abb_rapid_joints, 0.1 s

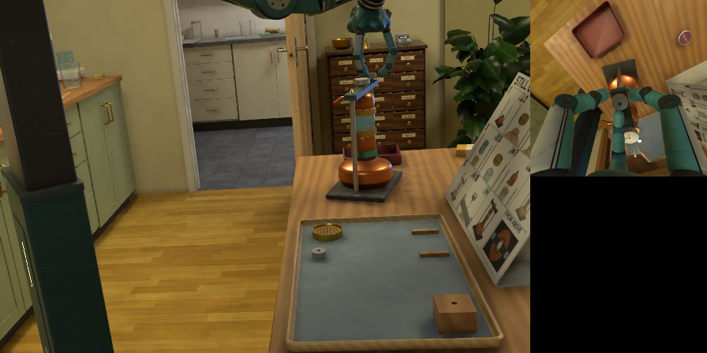R joints 12 60 46 41 -105 97, 651 -52 264, 0 0 -100, -13 -99 0, 35, tips 0 -25 152, 23 13 152, -23 13 152. Torso joints 843. Base. Camera -284 -1184 484, 46 83 -30, 86 -50 -9
MoveAbsJ [12.2,60.0,45.8,41.5,-105.1,96.9], vmax, fine, tool0;
g_MoveTo 35.2;
Set_thumb [0.0,-25.1,152.0];
Set_index [22.6,13.1,152.2];
Set_middle [-22.9,13.2,152.2];
Set_torso [842.7];
Set_base [0.0,0.0,0.0];

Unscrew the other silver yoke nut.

MoveAbsJ [11.7,51.8,63.5,36.6,-96.1,122.8], vmax, fine, tool0;
g_MoveTo 35.6;
Set_thumb [0.0,-24.7,152.0];
Set_index [22.6,13.6,152.2];
Set_middle [-23.3,13.6,152.2];
Set_base [-0.1,0.0,0.0];
